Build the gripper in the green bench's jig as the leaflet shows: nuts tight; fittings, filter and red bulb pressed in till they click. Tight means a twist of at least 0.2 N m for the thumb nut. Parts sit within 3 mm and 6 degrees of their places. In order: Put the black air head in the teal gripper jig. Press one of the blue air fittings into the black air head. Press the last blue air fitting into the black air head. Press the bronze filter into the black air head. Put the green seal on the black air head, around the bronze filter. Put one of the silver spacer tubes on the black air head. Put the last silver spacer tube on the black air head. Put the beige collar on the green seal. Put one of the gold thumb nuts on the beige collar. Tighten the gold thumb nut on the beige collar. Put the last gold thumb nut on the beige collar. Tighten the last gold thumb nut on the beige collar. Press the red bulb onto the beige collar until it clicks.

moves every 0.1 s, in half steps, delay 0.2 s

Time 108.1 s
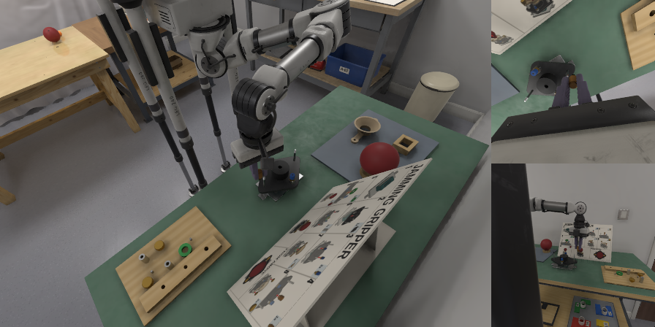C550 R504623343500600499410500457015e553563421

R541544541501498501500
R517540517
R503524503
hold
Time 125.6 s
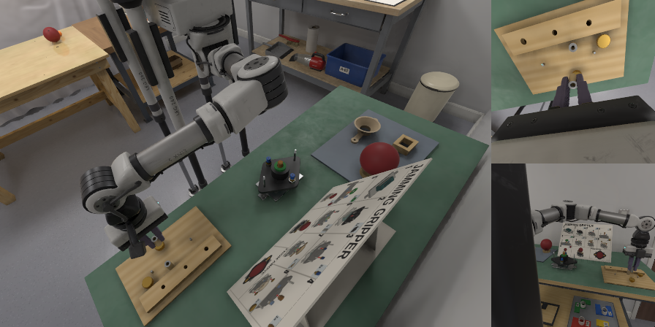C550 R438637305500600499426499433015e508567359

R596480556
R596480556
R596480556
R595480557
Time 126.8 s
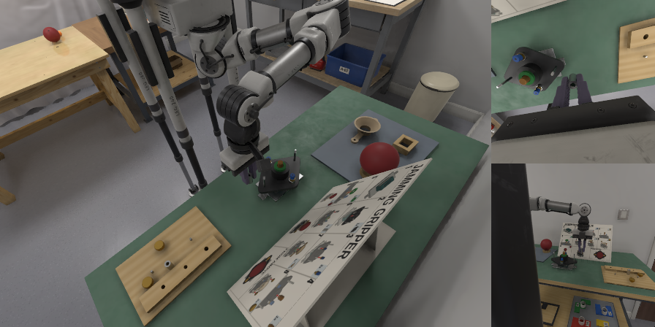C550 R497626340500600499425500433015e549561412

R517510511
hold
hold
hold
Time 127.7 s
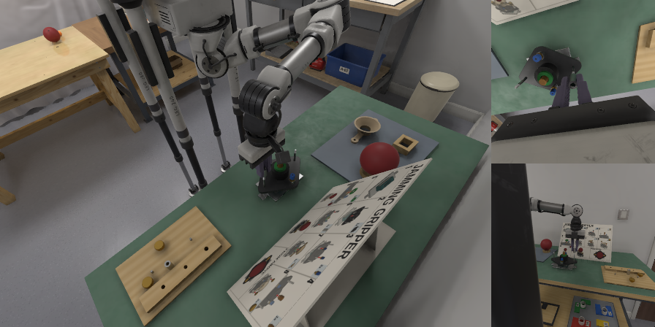C550 R502627343500600500425500433015e551562417

R499514499
R500520500
R500526500
R500530500
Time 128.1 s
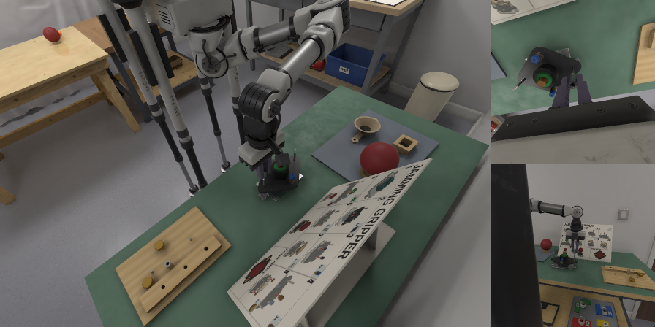C550 R502630343500600500425500433015e551563417

R500530500
R500532500
R500532500
R500530500
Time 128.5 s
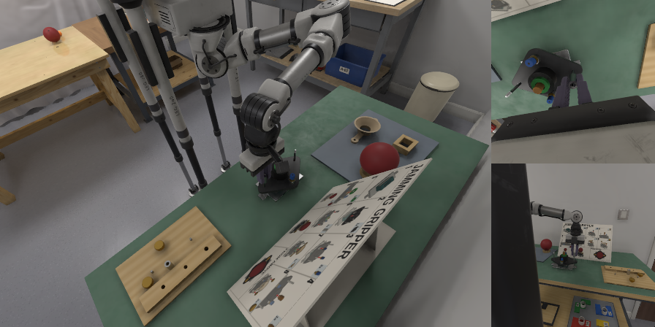C550 R502636343500600500425500433015e552566416

R500524500
R499518501
R500510500
hold
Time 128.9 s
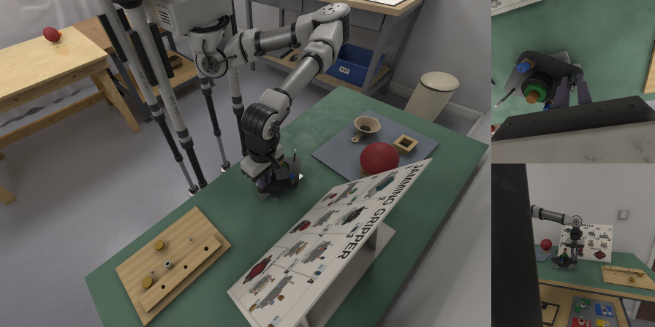C550 R502641343500600500425500433015e552568415

R500502500
hold
R500502500500500500515
R500502500500500500509
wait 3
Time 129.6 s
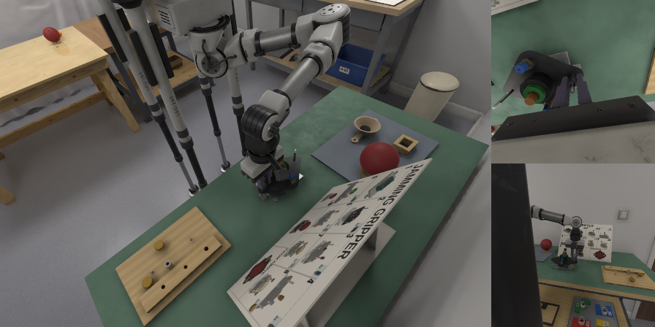C550 R502642343500600500426500433015e553568415

hold
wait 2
R500484500
R500466500
R499452499
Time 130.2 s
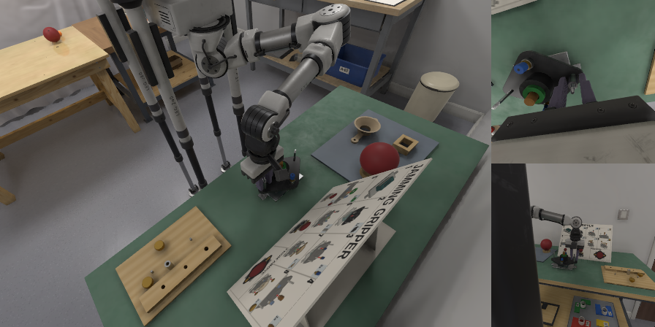C550 R502642343500600500425500433024e552568415

R494450494
R470454474
R442462450500500500506
R425482437e467494407
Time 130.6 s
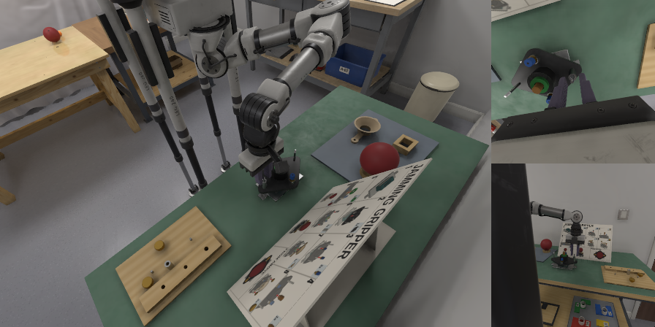C550 R501632342500600500426500433024e551563414

R418502430e461506399
R415514430
R415516430
R415516430
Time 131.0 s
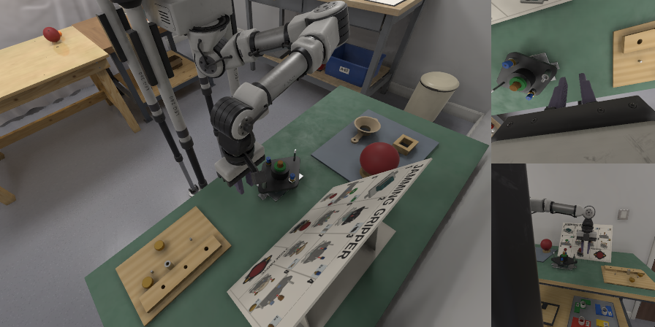C550 R485629329500600501425500433026e542563393

R415516430
R416516428497500500500
R416516428
R416516431
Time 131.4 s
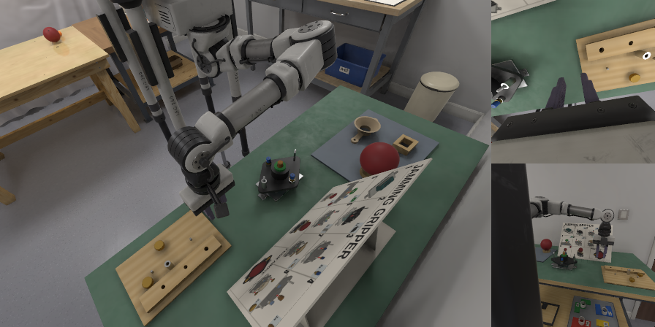C550 R467632314500600501425501433030e528565374

R416518431
R421522433
R426524438
R447526455
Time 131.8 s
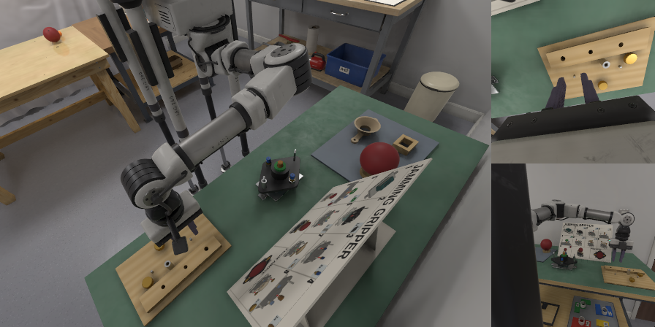C550 R449636299500600500426500433030e511569359

R471524472
R490516488
hold
hold
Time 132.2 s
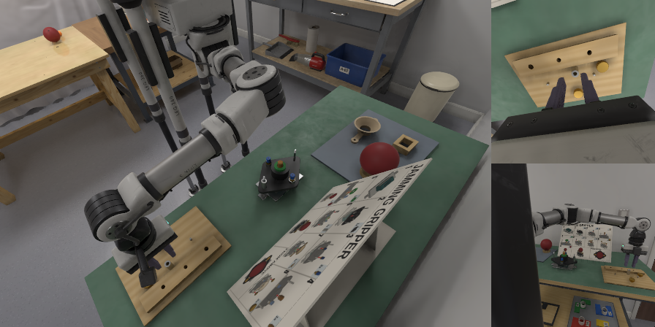C550 R440641291500600500426500433030e502573354

hold
hold
R500520500
R497540500
R497546500
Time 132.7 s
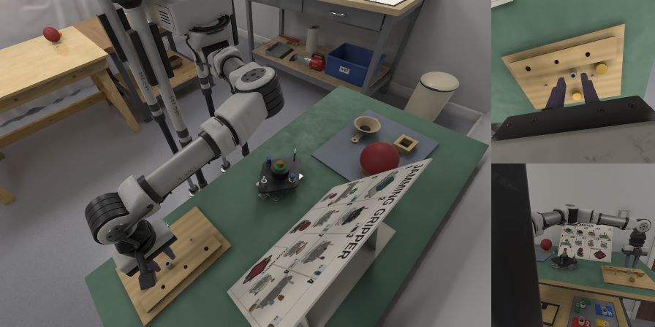C550 R440642290500600500426500433030e502574354

R499536501
R501520501
R500508500
hold
